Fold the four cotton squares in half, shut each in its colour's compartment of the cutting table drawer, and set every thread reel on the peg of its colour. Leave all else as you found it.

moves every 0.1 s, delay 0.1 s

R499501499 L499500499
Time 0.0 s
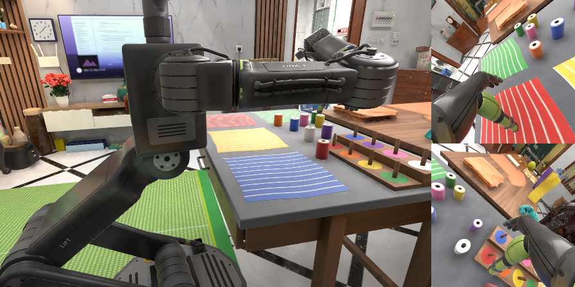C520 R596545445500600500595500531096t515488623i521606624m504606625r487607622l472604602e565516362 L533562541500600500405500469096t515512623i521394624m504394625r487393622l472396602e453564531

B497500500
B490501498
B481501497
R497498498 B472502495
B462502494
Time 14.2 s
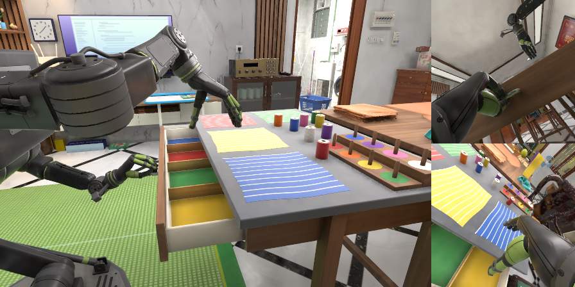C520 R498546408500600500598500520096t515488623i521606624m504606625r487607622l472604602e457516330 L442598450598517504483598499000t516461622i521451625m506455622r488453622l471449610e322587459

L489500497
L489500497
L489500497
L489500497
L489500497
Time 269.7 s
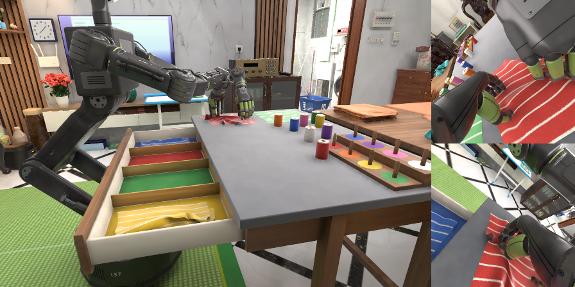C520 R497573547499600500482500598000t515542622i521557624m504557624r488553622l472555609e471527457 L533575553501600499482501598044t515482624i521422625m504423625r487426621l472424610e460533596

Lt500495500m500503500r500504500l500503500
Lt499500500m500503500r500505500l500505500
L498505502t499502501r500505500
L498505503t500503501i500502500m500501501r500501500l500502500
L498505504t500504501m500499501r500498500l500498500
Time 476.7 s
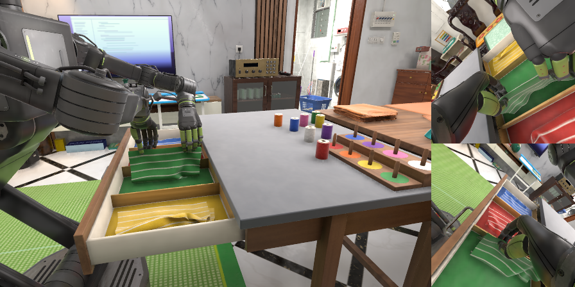C520 R436579443500600500484500599000t516543622i521558625m504557624r488554622l472556609e449521345 L473579449500600499483501599000t515457621i521443624m505441624r488444622l473443609e425525531

R501510491 L501510490
R500510491 L500509489
R501508492 L500508490
R501507491 L500508491500500499500
R501507490 L501508490
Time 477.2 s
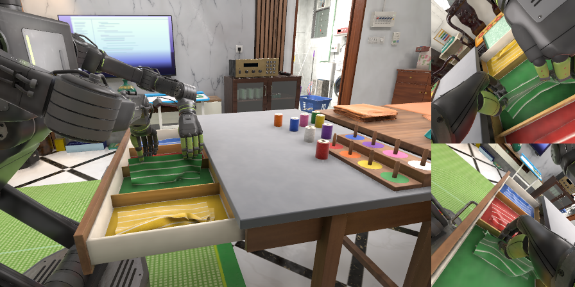C520 R437583439500600500484500599000t516543622i521558625m504557624r488554622l472556609e447522341 L474583444500600500483500599000t515457621i521443624m505441624r488444622l473443609e427528527

R500507489 L502507489
R500507489 L502507488
R500506489 L502507489e507501492
R501506489 L501507489e506500492
R502506489 L501506490
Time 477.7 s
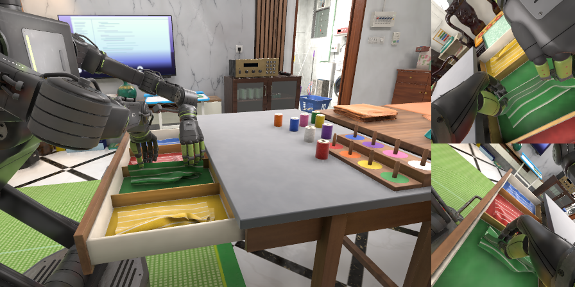C520 R437587433500600500484500599000t516543622i521558625m504557624r488554622l472556609e445523335 L475587438501600500483501599000t515457621i521443624m505441624r488444622l473443609e430530522

R502506488 L501506489
R501506487 L501506489
R501505487 L501505489
R501505488 L501505488
R501506488 L501505488
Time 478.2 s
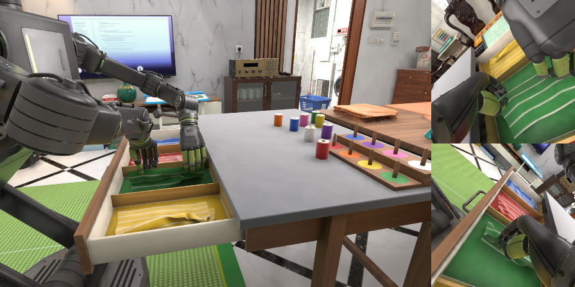C520 R438589426500600500484500599000t516543622i521558625m504557624r488554622l472556609e442522330 L476590432501600500483501599000t515457621i521443624m505441624r488444622l473443609e432533517

R500506488 L501505488
R500505488 L501504488
R501505489 L501504488
R501504490 L502503490
R501503492 L501503492
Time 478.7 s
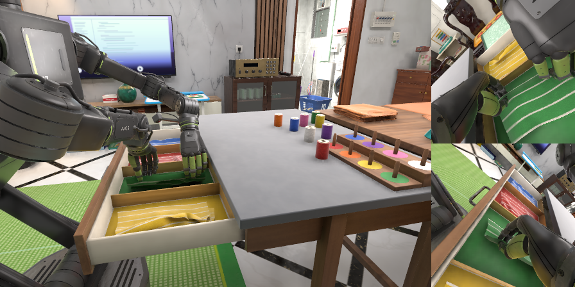C520 R439592420500600500484500599000t516543622i521558625m504557624r488554622l472556609e439522325 L477592426501600500483501599000t515457621i521443624m505441624r488444622l473443609e435534512

R501503494 L501502494
R500502496 L501502496
hold
hold
L499501500
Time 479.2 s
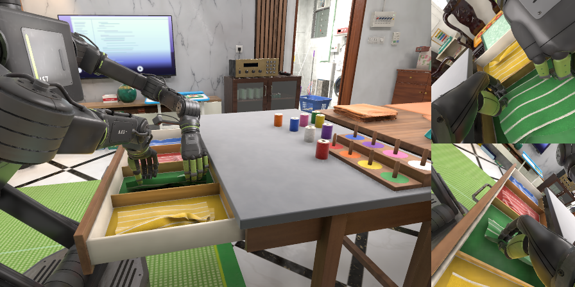C520 R440592417500600500484500599000t516543622i521558625m504557624r488554622l472556609e438522323 L477593423501600500483501599000t515457621i521443624m505441624r488444622l473443609e436535510

R499501500
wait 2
R500501499 L499501499
R500502498 L499502498
R501503496 L499502497
R501504495 L498502496
R502504495 L498502495500500501500
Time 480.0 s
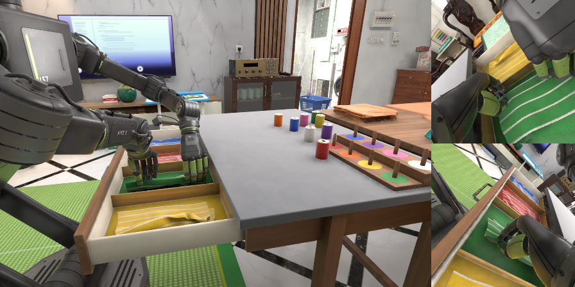C520 R440593416500600500484500599000t516543622i521558625m504557624r488554622l472556609e437522322 L477594422501600500483501599000t515457621i521443624m505441624r488444622l473443609e436535509

R502504495 L499502495
R501504496 L500503495
R501504497 L500504496
R501505497 L499505497
R501505497 L500505497
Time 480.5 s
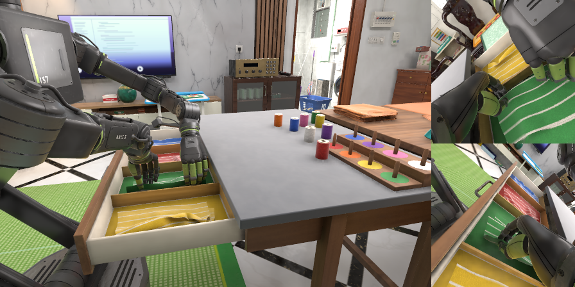C520 R441595414500600500484500599000t516543622i521558625m504557624r488554622l472556609e436522321 L477595420500600500483500599000t515457621i521443624m505441624r488444622l473443609e436536507

R500505497 L500506497i500504499r500501500
R500505497 L499507497m499499500
R500505497 L499508496
R501504497 L499508496t501495499
R501503498
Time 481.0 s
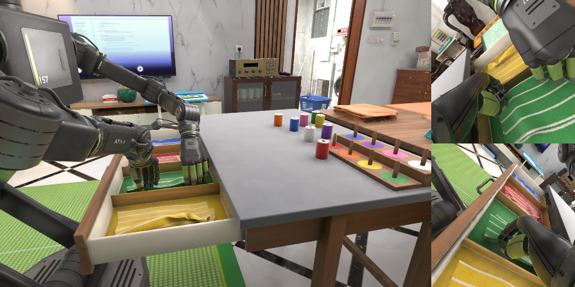C520 R441597412500600500484500599000t516543622i521558625m504557624r488554622l472556609e436522320 L477596419501600499483502599000t516459622i521442625m504447622r488445622l473443609e436537506

Lm500496502
Lt500493498i499505499m500496502r500501500l500501500
hold
L499508498502501501500t500492498
Li500506498m500497501r500501500l500501500
Lt500491497l500501500
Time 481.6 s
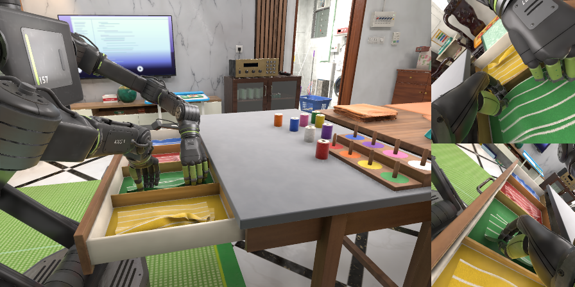C520 R442597412500600500484500599000t516543622i521558625m504557624r488554622l472556609e436522320 L477596419501600499484501599000t516459623i521443625m504448622r488446622l473444609e437537506

Lr500501500l500502500
Lr500501500
R500504499
R500505499
R500505499
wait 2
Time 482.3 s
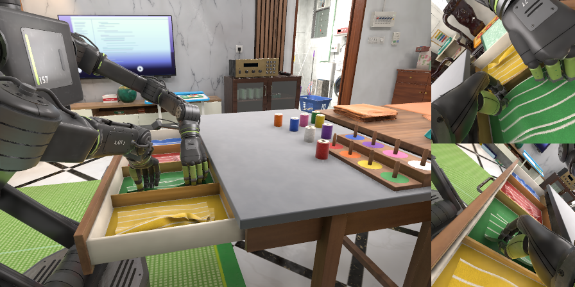C520 R442597412500600500484500599000t516543622i521558625m504557624r488554622l472556609e436523320 L477596419501600499484501599000t516459623i521443625m505448623r488447622l473446609e437537506

hold
R499504501 L499508499
R499504503 L498508500t500492497m500497501
R499504504t500501500i500496499m500499500r500501500l500501500 L498508501502500501500t500495499i500504499m500496502r500499500l500498500
R499503505t500494502i500501500m500503501r500506500l500506500 L498507501t499503500i500499500m500494502r500494500l500493500
R498503505t499489503i500504501m500505501r500509500l500507500 L498507502502500501500t499508501i500496500m499492502r500491500l500491500
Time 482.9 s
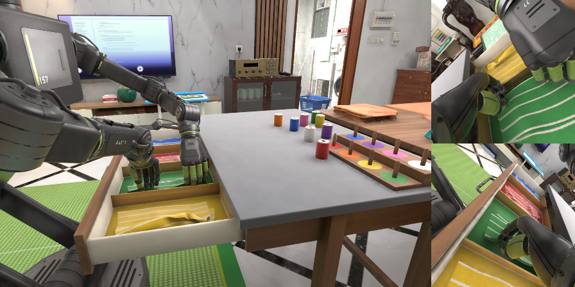C520 R442598414500600500484500599000t516542622i521557625m504558625r488555622l472557609e436523321 L477596419500600499483501599000t516459623i521443625m505446623r488446622l473444609e436537507

R498503504t499487502i500506500m500506500r500509500l501508500 L498507502t499510501i500494500m499491502r500491500
R499501503t500491501m500504500l501506500 L498506502m499489503r500495500l500495500
R500502502i500503500r500503500 L498507502m499488503r500497500l500497500
R500503502l500502500 L498507502m500488503
R499504503t500499500m500501500l500501500 L498508502m500487503
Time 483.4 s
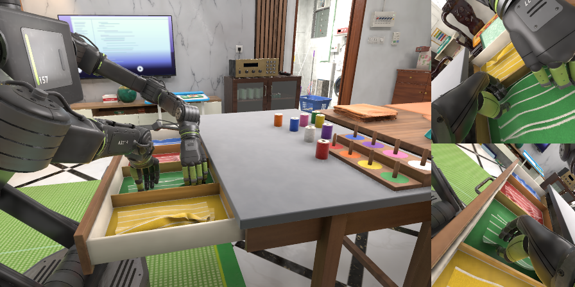C520 R441598416500600500484500599019t515530624i521564625m504563625r488564622l473566609e437524323 L477597421500600500483500599016t515469624i521437625m504440624r488437622l473435609e436537508

R499506503 L499509501l500499500
R498505503e504499504 L498510500m500489502
R499504502 L498510499m500490502
R499506501500499500500 L497512499
R500507500 L496514499
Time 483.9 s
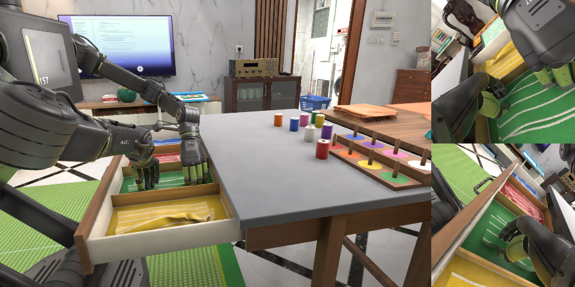C520 R441600418500600500483500599020t515529624i521564625m504564625r488564622l473566609e438525325 L477598423501600499483501599018t515469624i521437625m504437625r488436622l473434609e435538509

R500506500 L496514499503501502500m499491502e503499496
R499505500 L497512498
Ri501501500 L498510497m499492502
Ri501503501
Rm500500501 Lm500494501
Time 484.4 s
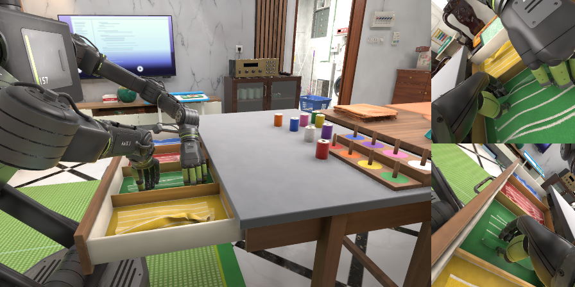C520 R441600418500600500483500599019t515529624i521562625m504564625r488564622l473566609e438525325 L476600423501600498483502599019t515469624i521437625m504435626r488436622l473434609e434538509

Ri500503501
Ri500504501 Lm500495501
Lm500495501
Rm500501500
Ri500504501 Lm500496500
R500502498i500505501 L498506498
R499499499 L498504499505501502500m500496500
R499495499500501500500i501504501 L498499499
R500491499500501500500i500501500 L498494499505501502500m500497500
R500492498i500498500 L499492498503501501500m500498500
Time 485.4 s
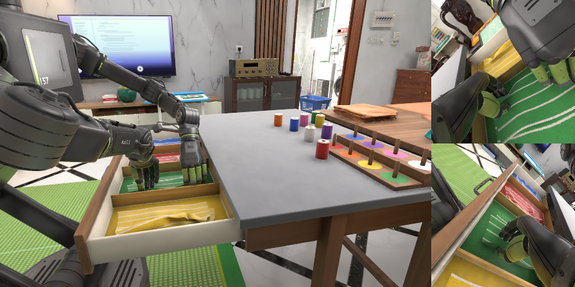C520 R441598418500600500484500599022t515529624i521567626m504565625r488564622l473566609e438524324 L476599423499600501484499599019t515470624i521437625m504433626r488436622l473434609e436537509

R499491499i500497499 L499490498m500499500
R499490500 L499488499m500501500
R499490500 L499489501m500503499
R499492500 L499492500m500504499
R499494500 L498494500m500503500
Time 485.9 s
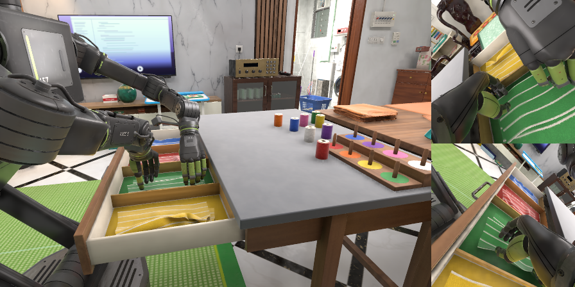C520 R441593417500600500484500599021t515529624i521564625m504565625r488564622l473566609e439521323 L476593423499600503484497599019t515470624i521437625m504434625r488436622l473434609e437534509

hold
hold
hold
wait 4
R499499501
hold
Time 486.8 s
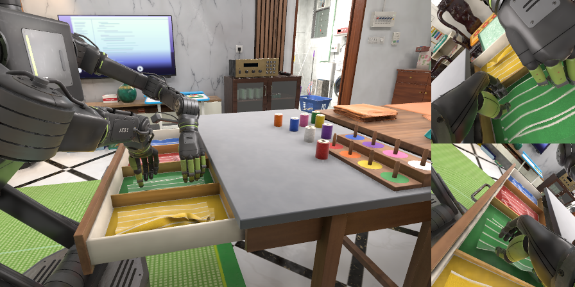C520 R441591417500600500484500599021t515529624i521564625m504565625r488564622l473566609e439521323 L475592423499600503484497599018t515470624i521437625m504437626r488436622l473434609e437534510

R499499500
hold
R499501500
hold
R499502502 L500501501
R499503504 L500502503499500499500
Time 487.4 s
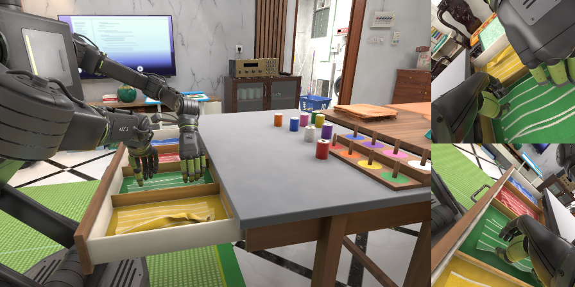C520 R441591417500600500484500599021t515529624i521564625m504565625r488564622l473566609e439521323 L475592423499600503484497599018t515470624i521437625m504437626r488436622l473434609e437534510

R498505505 L500504506
R498508506 L500506508498499499500
R498510505 L500507507
R499510505 L499508506499500499500
R499510504 L499510504499500499500
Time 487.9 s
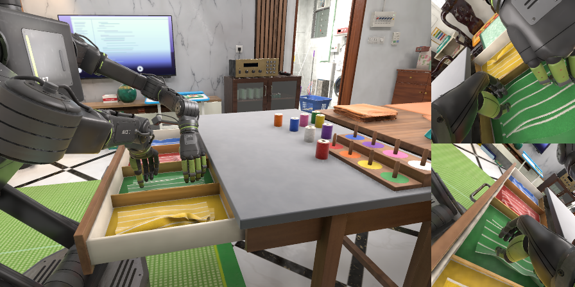C520 R440594420500600500484500599021t515529624i521564625m504565625r488564622l473566609e440524326 L476594426500600500484500599018t515470624i521437625m504437626r488436622l473434609e434535513

R499511503 L499511502
R499510501 L499509501
R499508500 L499507500
R499505500 L500504500
hold
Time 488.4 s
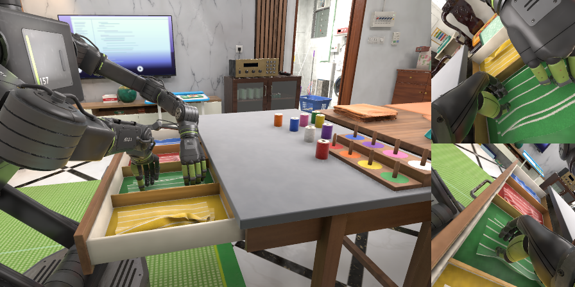C520 R440599421500600500484500599021t515529624i521564625m504565625r488564622l473566609e439526328 L476599427501600500484500599018t515470624i521437625m504437626r488436622l473434609e433537512

hold
L499501500
R500501500
R500502500 L499502500
R499503500 L500503500
R499503500 L500503500
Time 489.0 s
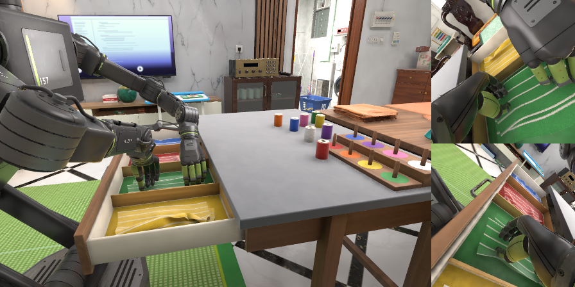C520 R440600421500600500484500599021t515529624i521564625m504565625r488564622l473566609e439527328 L476600427501600500484500599018t515470624i521437625m504437626r488436622l473434609e433537512

R499503500 L499503500
R499503500 L499503500
R499503500 Lm500500499
R499503500 L499503500
R499503502 L499503501
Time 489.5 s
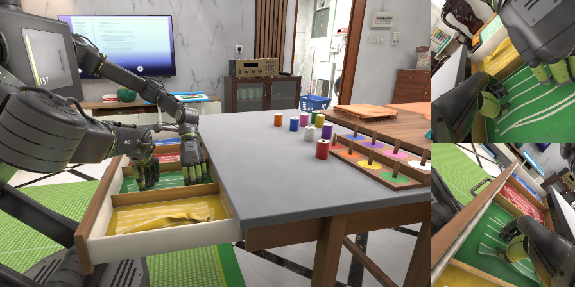C520 R440600421500600500484500599021t515529624i521564625m504565625r488564622l473566609e439527328 L476600427501600500484501599018t515470624i521437625m504437625r488436622l473434609e433538512

R499503504 L499503504
R498503505t500501500 L499503506
R498503505 L498503507i500500501m500500501
R498503505 L498503507
R498502505t500502500 L498503507t500501500
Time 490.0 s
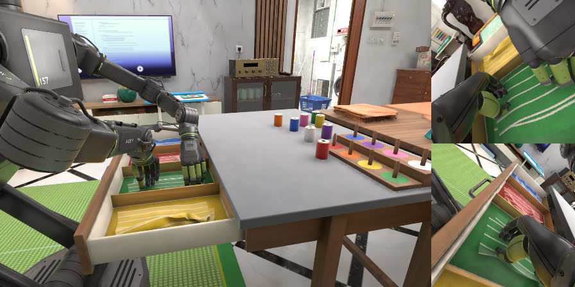C520 R440600424500600500484500599022t515528624i521564625m504565625r488564622l473566609e440528330 L476600429501600499483501599018t515469624i521436626m504437625r488436622l473434609e432538514

R498503506 L498504507
R499503506 L498504507i499501499
R499503505 L497504507i499502499
R498502505t500503499 L497503507
R498503503 L498503505
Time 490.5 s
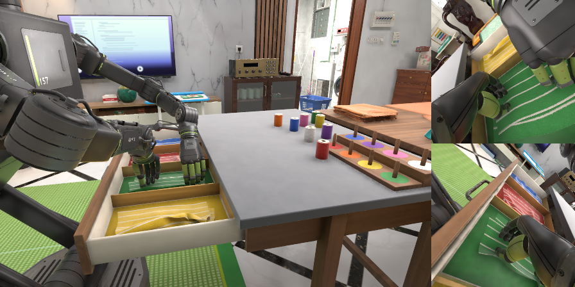C520 R439600427500600500484500599021t515529625i521564625m504565625r488564622l473566609e441529333 L475600432501600499483501599018t515470624i520436625m504437626r488436622l473434609e430537516

L499503503
R499502500t501502500 Li501501499
Rt501501500
Ri500500501 Li501501500
Rt501500500
Li500499501
R500500499i499501500 L499501501m500499500
R500498499t500499500 L499498501t500500501
R499494499 L499494501
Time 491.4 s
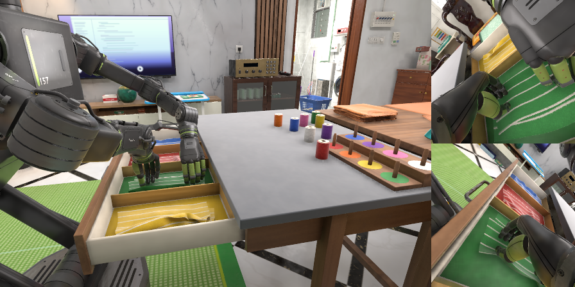C520 R439600427500600500484500599019t516531624i521564626m504565625r488564622l473566609e441529333 L475600433501600500483501599018t515470624i521437626m504436625r488436622l473434609e430537517

R499490499501500499500t499498500i500501500r500501500l500501500 L500489500501500501500r500499500
R500489497 L500489497
R500491493i501501500m500501500 L500491494t500501500i500499500l500499500
R500493490r500501500l500501500 L501493492
R500495489t500499500i500501500m500501500r500501500l500501500 L501495491m500499500
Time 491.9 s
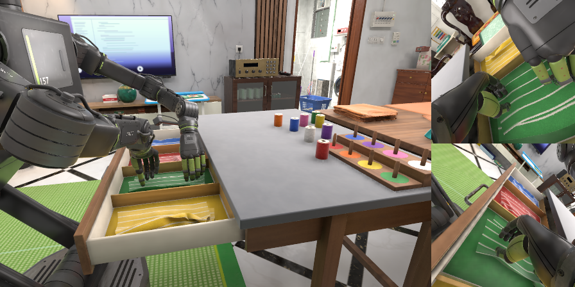C520 R439595425500600501484499599022t515529624i521565625m504565625r488565622l473567609e440526329 L475595432500600500483499599019t515470625i521436626m504436625r488435622l473434609e432535516

R501496489i500501500 L501497491t500501500i500499500r500499500l500499500
R501497488m500501500r500501500l500501500 L501497491
R501498490 L501497492m500499500
R500498492 L500498493
R500499495 L499500496
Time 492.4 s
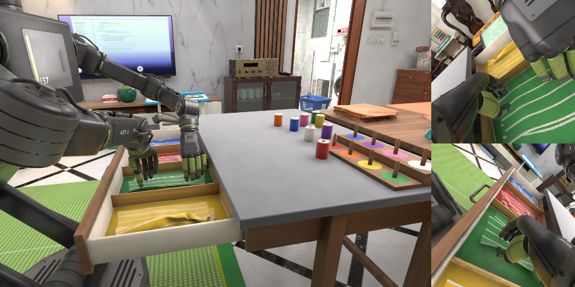C520 R440592419500600501484499599024t515528624i521566625m504566625r488567622l473569609e438523324 L476593427500600501484499599021t515471625i521435626m504435625r488435622l473433609e434535513

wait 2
L499500500
hold
R499502500 L500501500
R499503500 L500503499
R499505501 L499504497
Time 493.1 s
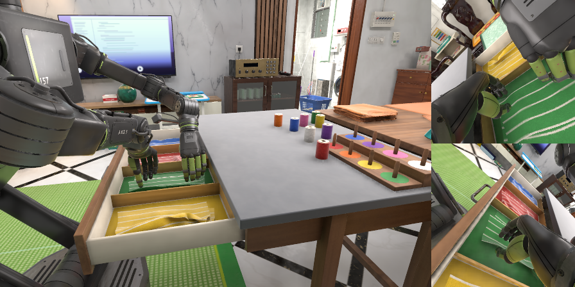C520 R440592418500600501484499599024t515528624i521566625m504566625r488567622l473569609e438523323 L476593426500600501483499599021t515471625i521435626m504434625r488435622l473433609e435535512

R499507501 L499506496499500499500
R499509501 L499508496
R499510501 L499508497
R499509501 L500508499
R499508500 L499508500
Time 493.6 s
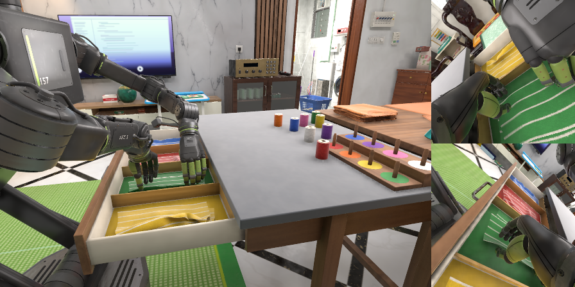C520 R440596419500600501484499599024t515528624i521566625m504566625r488567622l473569609e438526325 L476596424501600500483500599021t515471625i521435626m504434625r488435622l473433609e434537511

R499507500 L499508500
R499507500 L499507500
R500506500 L500505500
hold
hold
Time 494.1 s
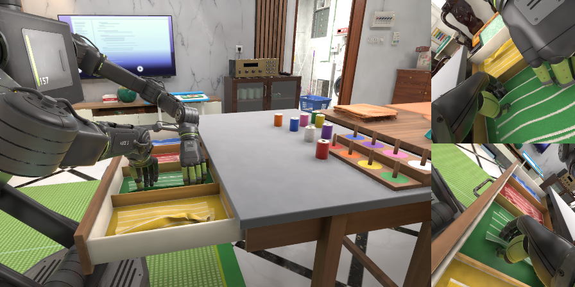C520 R440600419500600501484499599024t515528624i521566625m504566625r488567622l473569609e437527325 L476599424500600500483500599021t515471625i521435626m504434625r488435622l473433609e434538510

hold
Rt500501500i500499500r500498500l500498500 Lt500498500i500502500m500502500r500502500l500502500
Rt501505499i500497499m500499499
Rt501500500i500499500m500499500 Lm500502500
R499501500t501504499i500498499m500499500
Rt501507498i500496499m500498500 L499501500
Rt501511497i500494498m500497499
hold
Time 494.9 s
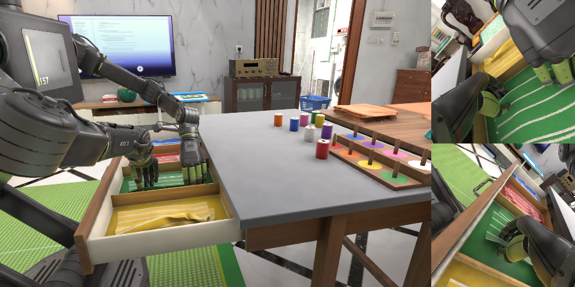C520 R440600419500600501484499599014t516534623i521562624m504565625r488565622l473567609e437527325 L476599424501600500483500599018t515469625i521437626m504437625r488436622l473434609e434538510

Rt499494502i500504501m500501500r500496500l500496500 Lt500500499
Rt499495502i500503502m500500501r500495500l500495500 Lt500498499i500502500m500502500r500502500l500502500
Rt499491503i500504502m500501501r500497500l500497500
Rt500501500i499500500r500498500l500498500 Lm500502500
Rt500498501i499500500
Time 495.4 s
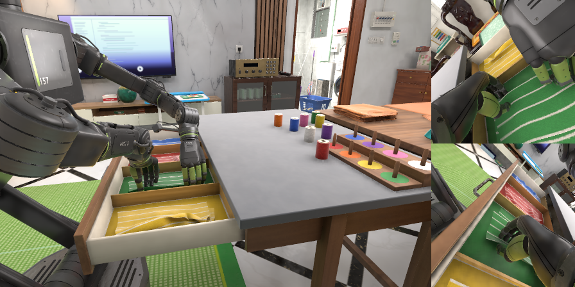C520 R440600419500600501484499599016t515533624i521563625m504564625r488561622l472562609e437527325 L476599424501600500483500599014t515468624i521439626m504439625r488438622l473436609e434538510

Rt500504499i500497499m500499499r500497500l500498500 Lt500501500i500501500r500502500l500502500
Rt499501500i501496500m500495500r500499500l500499500 Lt500496499i500503499m500501499
Rt500502500i501500500m500499500 Lt500499500i500501500m500501500r500502500
Rt500498501i500501501 Lt500496499i500503499r500505500l500505500
Rt500501500i499500500m500501500 Lt501493498i499504499m500502500
Rt500499500i500500501m500499500 Lt500501501i500501500m500501500r500502500l500503500
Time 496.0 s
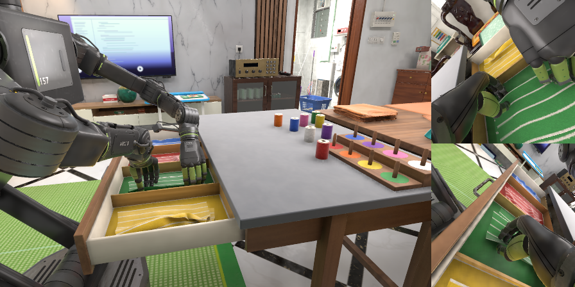C520 R440600419500600501484499599014t515534624i521562625m504562625r488559622l472561609e437527325 L476599424501600500483500599010t515465623i521441625m504440625r488442622l473440609e434538510

Rt500503499i500499499m500499500 Lt500501500r500502500l500502500
Rt500507498i500497499m500498499 Lt500497500i500502500m500502500r500502500l500502500
Rt500499500i500499499m500501500 Lt501490497i500506498m500504499r500503500
Rt500502500i500497500m500499500r500498500l500499500 Lt500502501i500499500m500501500r500499500l499500500
Rt501505499i500496499m500499500r500496500l500497500 Lt500502501i500499500r500502500l500502500
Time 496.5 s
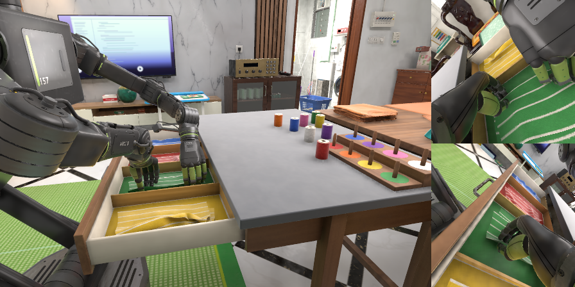C520 R440600419500600501484499599009t515536623i521559625m504561625r488559622l472561609e437527325 L476599424501600500483500599001t516460623i521445624m504443625r488446622l473444609e434538510

Rt501509497i500494498m500497499 Lt500498500i500502500m500501500
Rt500497502i500501501m500500501r499500500l500499500 Lt500503501i500498501m500499501r500496500l500495500
Rt499497501i500502501m500501500r500499500l500499500 Lm500499500
Rt500501500i500499500m500499500l500499500
Rt500497500i500501500m500499500r500503500l500503500
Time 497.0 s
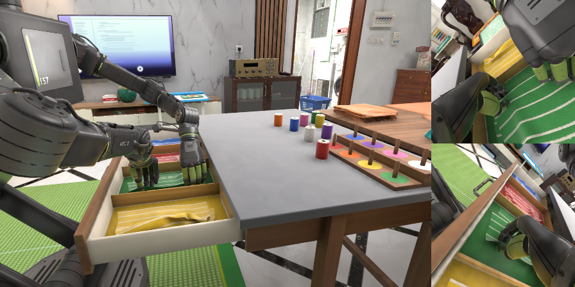C520 R440600419500600501484499599006t515538623i521557625m504560625r487556622l472558609e437527325 L476599424501600500483500599008t515465624i521442626m504442625r488442622l472439609e434538510

Rt500498501m500501501r500499500l500499500 Lt500498500i500501500m500501500r500506500l500506500
Rt500501500i500500501m500501500 Lt500493498i500504499m500502500
Rt500498500i500502500 Lt500498499i500501499m501500500r500504499l500505500
Rt500504499i500498500m500498500r500498500l501498500 Lt499500500i500501500m500501500r500500499
Rt499498501i500501500m500499501r500501500l500501500 Lt500501500r500501500l500501500
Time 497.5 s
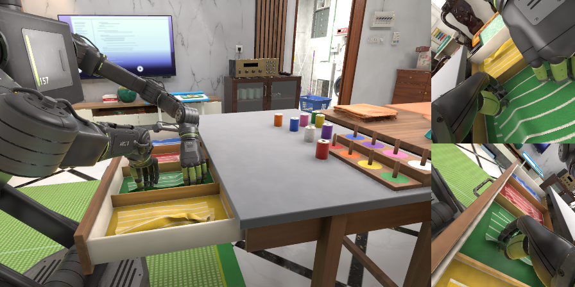C520 R440600419500600501484499599006t515538623i521558625m504560625r487555622l472557609e437527325 L476599424501600500483500599005t515462624i521443625m504443625r488446621l472445609e434538510

Rt500503500i500497500m500499500r500499500l500499500 Lt500495499i500503500m500502500
Rt501507498i500495499m500499499l500499500 Lt501490497i499506498m500503499r500502500
Rt501500500i501500500m500499500 Lt501490497l500501500
Rt500503499i500499499m500498499r500498500l500498500 Lt501491497i500505498m500503499r500502500l500501500
Rt500507498i500497499m500497500 Lt501491497
Rt501510497i499495499m500497499l500499500 Li500506498
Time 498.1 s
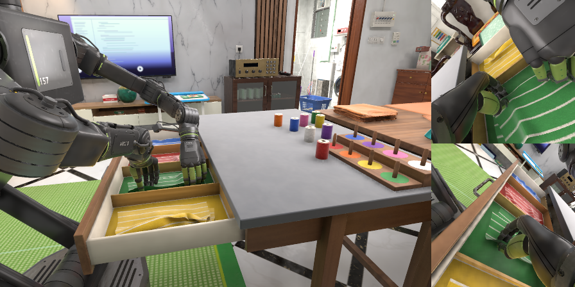C520 R440600419500600501484499599000t516541623i521556624m504557624r487553622l472555609e437527325 L476599424501600500483500599000t515459623i521445625m504444625r488449622l472446609e434538510

Rt501509497 Lt501491497l500501500
Rt501509497i499494498m500498499l500499500
Rr500499500 Lt501490497
Rm500498500
hold
Li499507498m500504499
Rt501509497m500498499 Lm500504498r500501500l500501500
Rr500499500
Rl501499500 Lt501489496i500508497
Ri500493498
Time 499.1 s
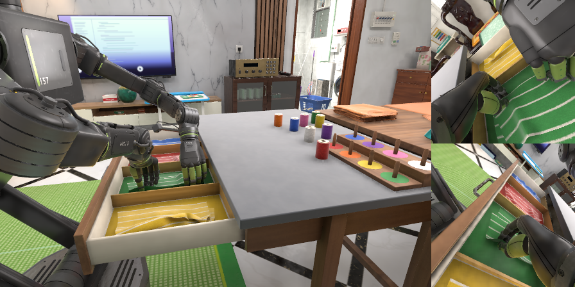C520 R440600419500600501484499599000t515542623i521556625m504555625r487552622l472554609e437527325 L476599424501600500483500599000t515459624i520445626m504445625r488450622l472448609e434538510

hold
Rt501510496
Rm500498499
L499500500
R499499501 L499498500
R499496501 L500496500
R500494501 L500493501
